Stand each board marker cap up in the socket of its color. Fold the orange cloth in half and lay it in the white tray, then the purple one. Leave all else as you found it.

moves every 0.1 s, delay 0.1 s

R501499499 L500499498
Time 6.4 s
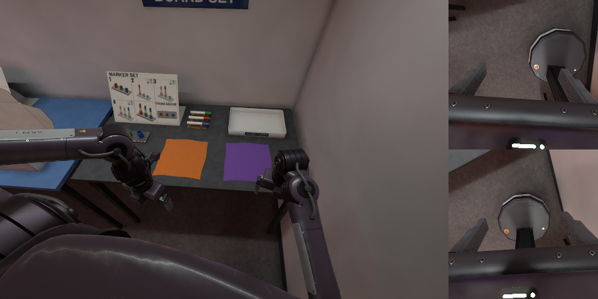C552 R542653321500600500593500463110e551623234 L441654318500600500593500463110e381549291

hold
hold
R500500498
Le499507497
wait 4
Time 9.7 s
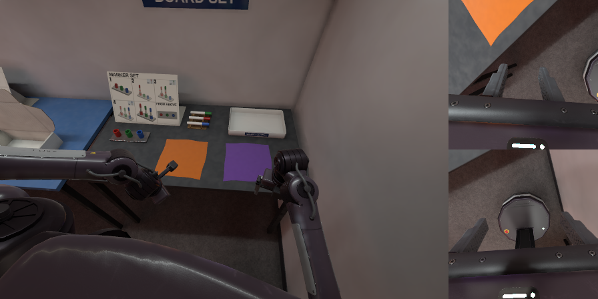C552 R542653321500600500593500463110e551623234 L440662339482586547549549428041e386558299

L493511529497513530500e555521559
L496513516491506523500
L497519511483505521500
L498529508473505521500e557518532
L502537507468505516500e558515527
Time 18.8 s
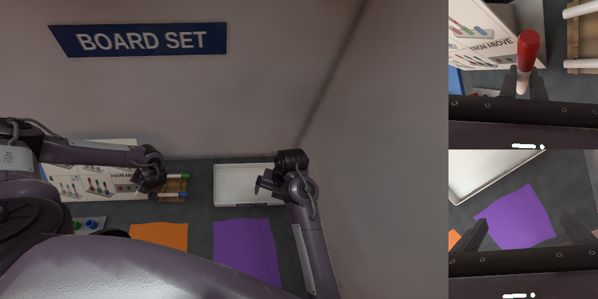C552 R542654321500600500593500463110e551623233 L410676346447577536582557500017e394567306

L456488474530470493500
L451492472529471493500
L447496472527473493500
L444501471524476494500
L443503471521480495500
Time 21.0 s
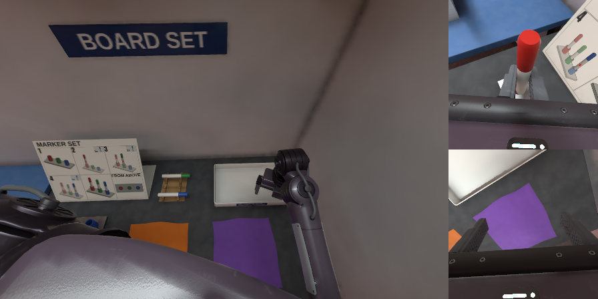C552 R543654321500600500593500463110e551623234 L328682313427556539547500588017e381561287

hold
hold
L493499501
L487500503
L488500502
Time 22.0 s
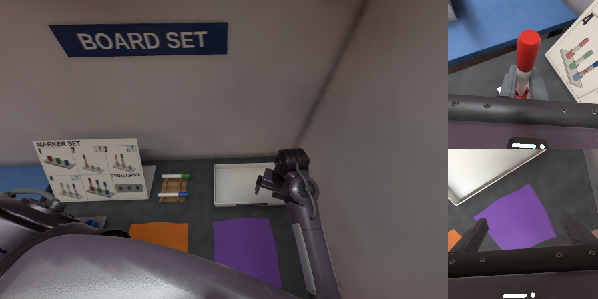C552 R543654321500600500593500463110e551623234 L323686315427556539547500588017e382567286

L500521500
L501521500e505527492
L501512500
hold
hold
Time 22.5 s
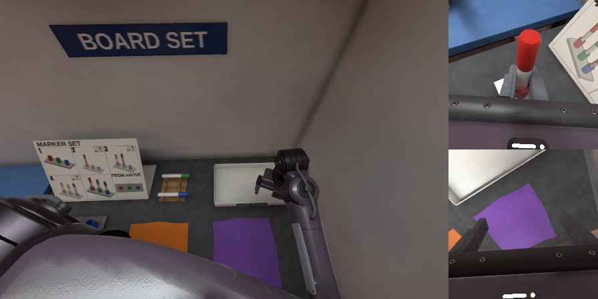C552 R542654321500600500593500463110e551623234 L323694316427556538547500588017e383575284

L501500500501500500523
hold
hold
hold
hold
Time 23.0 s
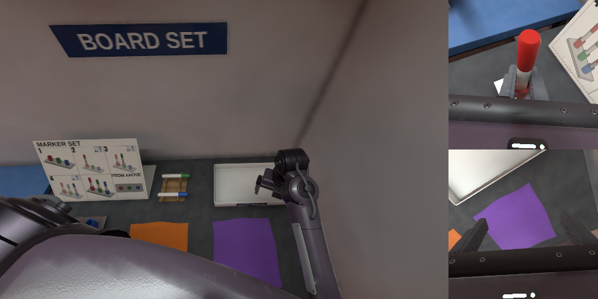C552 R542654321500600500593500463110e551623234 L323694316427556539547500589032e383576284

hold
hold
hold
hold
L512496491
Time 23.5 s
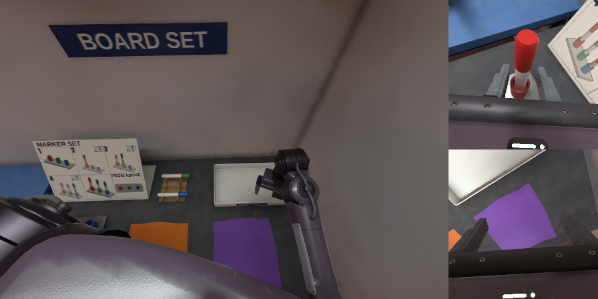C552 R543654321500600500593500463110e551623234 L323694316427556539547500588040e383576284

L525493485499501500500e494489495
L537489486496505501500
L545485489493509502500
L554481494490514503500
L559480499487518504500
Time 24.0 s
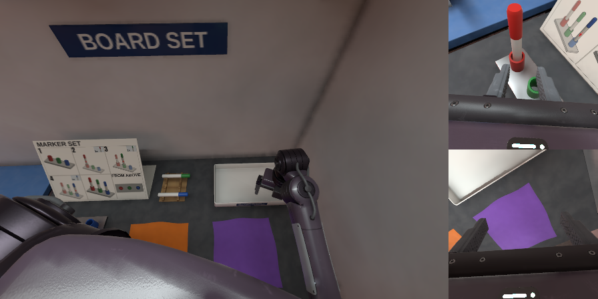C552 R543654321500600500593500463110e551623234 L345688310431558542558510581040e381566284

L561482504484521504500
L562485509483523504500
L560487516482525505500
L558490523480526505500
L556494529479528505500
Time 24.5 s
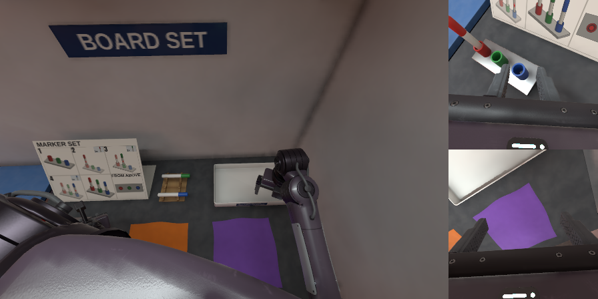C552 R542654321500600500593500463110e551623234 L374681315444567548581535546040e380559286

L554497533479529505500
L551500536478529505500
L548502539477530505500
L545503540476530505500
L542505540476530506500
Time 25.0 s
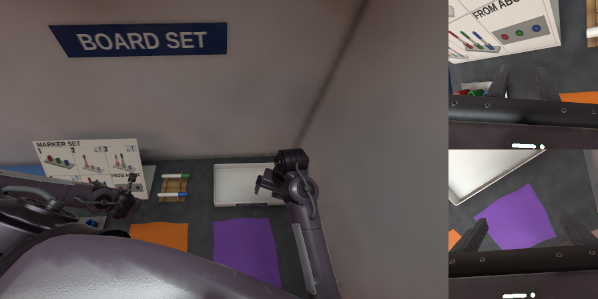C552 R542654321500600500593500463110e551623234 L403681335462582542584549479040e381558288

L540508541476531506500
L539510542475532506500
L538511542474532507500e539542534
L536511539475532507500e550536540
L532508536476531506500
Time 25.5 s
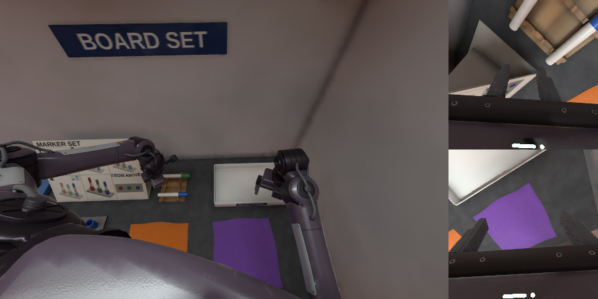C552 R542653321500600500593500463110e551623233 L427687361471594517540528413040e399581304

L527507531478528505500
L521505523482523505500
L515503516487518504500
L508501509492511502500
hold
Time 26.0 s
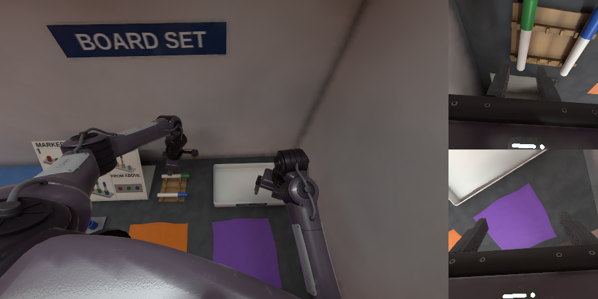C552 R542654320500600500593500463110e550623233 L437690373468595499501500400040e424587318

L499499498500501501500
R500499498
hold
L501499499
L501503499
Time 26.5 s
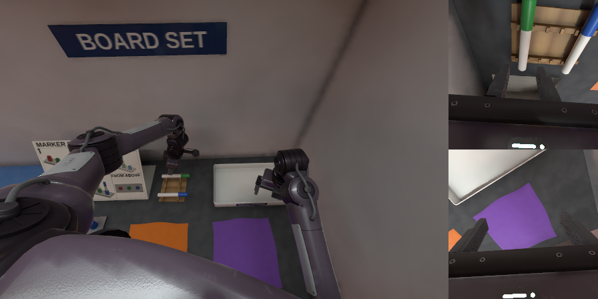C552 R542653320500600500593500463110e551623233 L437690373467594499501500400040e425587318

L501513498
L500523497
L501528498
L502527499
L502524499
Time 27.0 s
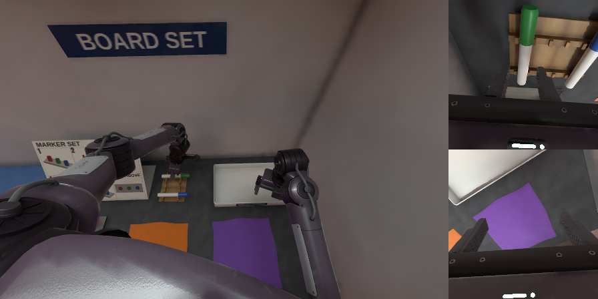C552 R542653320500600500593500463110e551623233 L437703373467594499501499400040e435592318

L502518498
L501508497
hold
L499498498
hold
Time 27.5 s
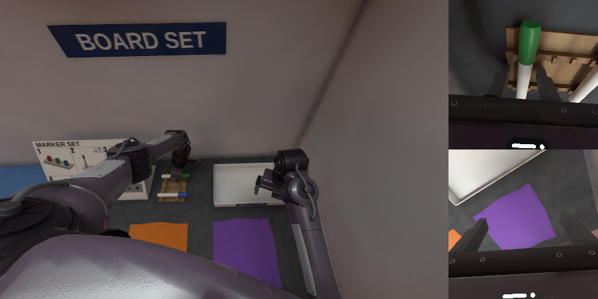C552 R542653320500600500593500463110e550623233 L437708373467594499501500400040e442595317

hold
hold
hold
L501496497
hold
hold
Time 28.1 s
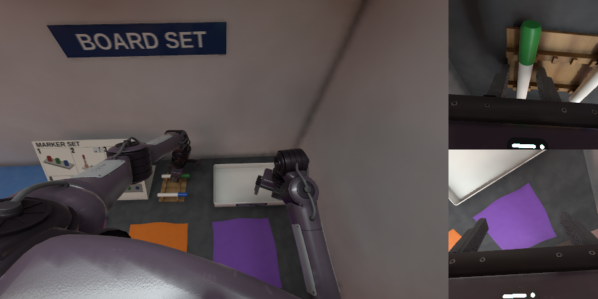C552 R542653320500600500593500463110e550623233 L437708373467594500501500400040e441595317

hold
hold
L500497497500500500460
L500497497
hold
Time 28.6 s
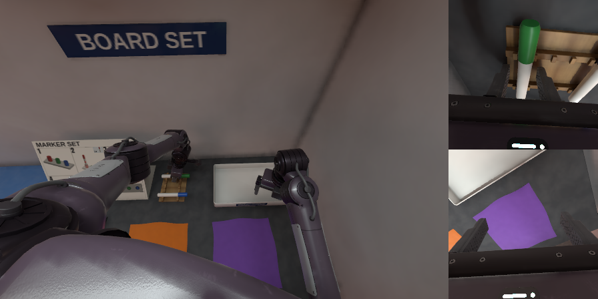C552 R542653320500600500593500463110e550623233 L437708373467594499501500400040e440595317

hold
hold
hold
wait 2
L500487496501499498500
L499477493501498496500
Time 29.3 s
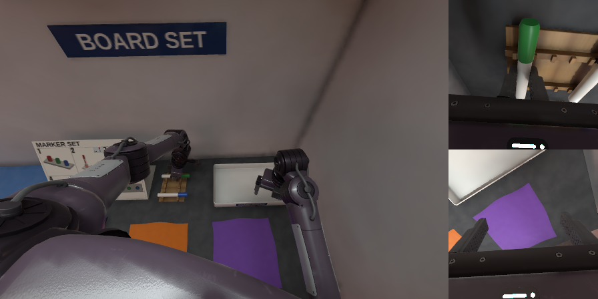C552 R542653320500600500593500463110e550623233 L437707372468595499501500400017e436594317

L495478484501495489500e449486494
L494483475501492482500
L493484471501490478500
L490478468503484475500
L486471466505476472500
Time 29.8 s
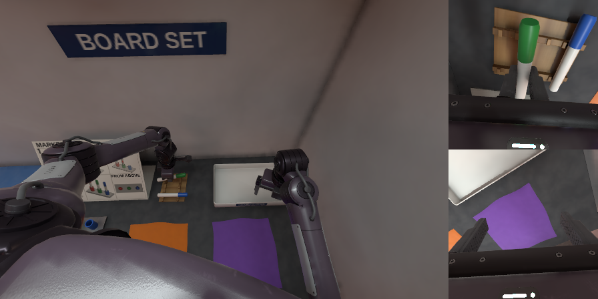C552 R542654320500600500593500463110e551623233 L435697362495600500515500401017e403584306

L483467468507471473500
L481467473507468476500
L478470479508465480500
L475473483509464483500
L471477485509463486500
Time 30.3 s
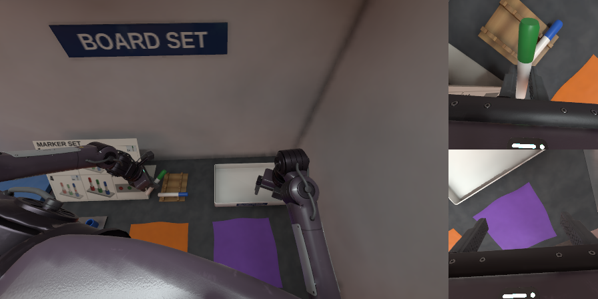C552 R543654321500600500593500463110e551623234 L424681348531592523567496426017e381554289

L465481487509461490500
L459487486510460494500
L455492485511461497500
L451496483512460500500
L449499481513460502500
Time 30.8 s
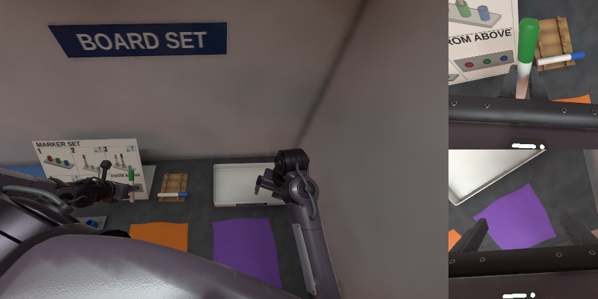C552 R542654321500600500593500463110e551623234 L402673341512581557599493489017e380544288

L449502478513461505500
L447505476513462509500
L446507474514463512500
L447509472514463514500
L450510470514465516500
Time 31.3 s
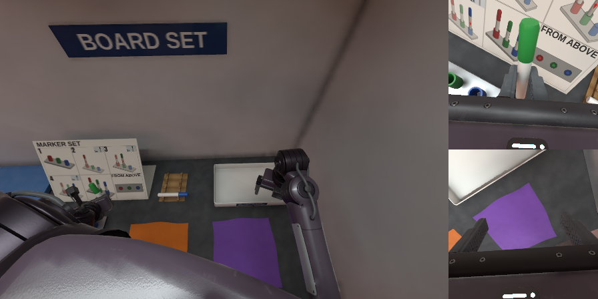C552 R542654321500600500593500463110e551623234 L373676329456562565582499557017e380560285

L455510468514468517500e508547492
L465508472511475515500
L477506480508482511500
L488503487504490506500
L497500495
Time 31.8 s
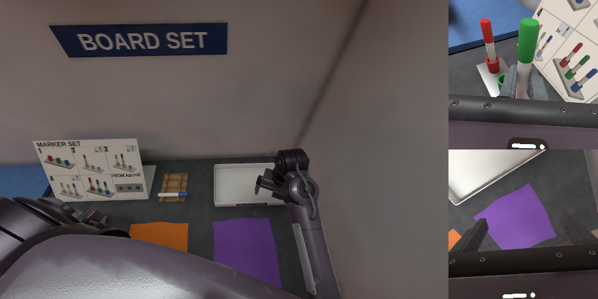C552 R542654321500600500593500463110e551623234 L354680317419536546549500587017e383577281

L500499498500499501500
hold
L501500499
L499500499
L485501499
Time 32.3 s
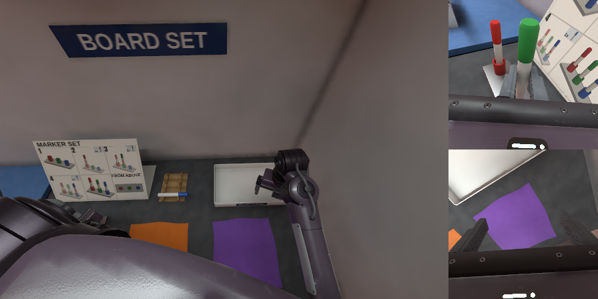C552 R542654321500600500593500463110e551623234 L353681316417534544546500589017e383578281

L469502499
L470501499
L480501499
L491503499
L498506499
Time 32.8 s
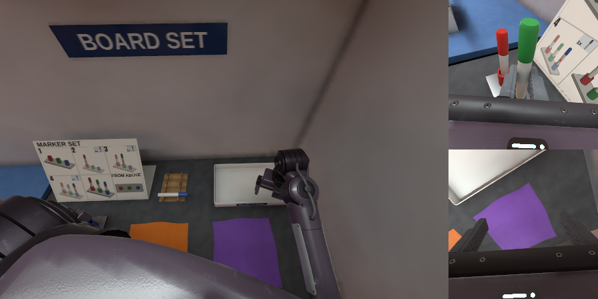C552 R543654321500600500593500463110e551623234 L341682316417534544546500589017e382577278

L501511498
L501517498
L500522500
L500522500
L500513500
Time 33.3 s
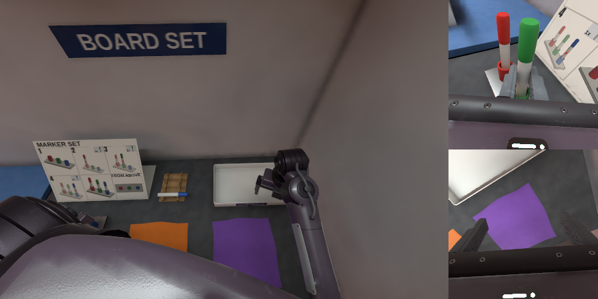C552 R542654321500600500593500463110e551623234 L340691316417534543546500589017e386587275

L501503500
hold
hold
L500500500500501499523
hold
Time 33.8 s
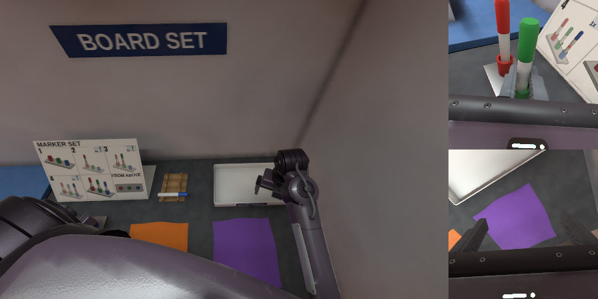C552 R542654321500600500593500463110e551623234 L340693316417534544547500588017e386588275

hold
hold
L500500499
hold
hold
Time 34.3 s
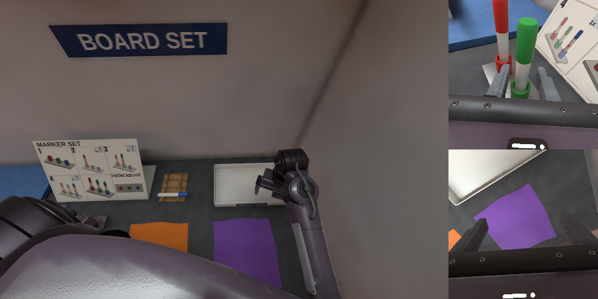C552 R542654321500600500593500463110e551623234 L341694316417534544547500588040e387588274

hold
hold
hold
hold
L501499499
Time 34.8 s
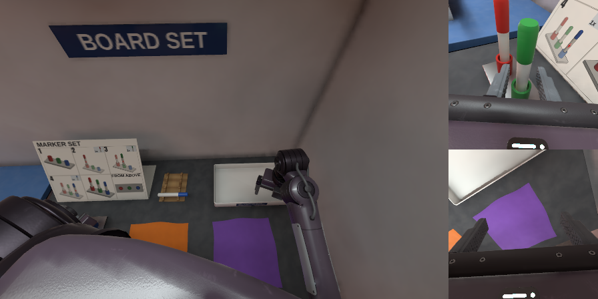C552 R542654321500600500593500463110e551623234 L340694316417534544547500588040e387588275

L501500499
L501500500
L500500500
hold
hold
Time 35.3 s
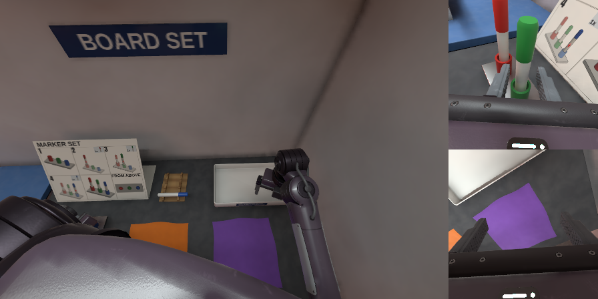C552 R542654321500600500593500463110e551623234 L340694316417534544547500588040e387589275

hold
hold
hold
L513497492e499497504
L527495487498501500500e498495506
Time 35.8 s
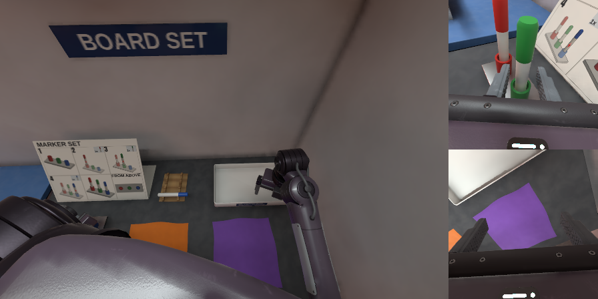C552 R542654321500600500593500463110e551623234 L343694315417535544547500588040e387588275

L542494490490506499500e496488511
L552494493479512498500e493479515
L559495497471518497500e491472516
L563496499466523496500e491468514
L562497501465526495500e492468512
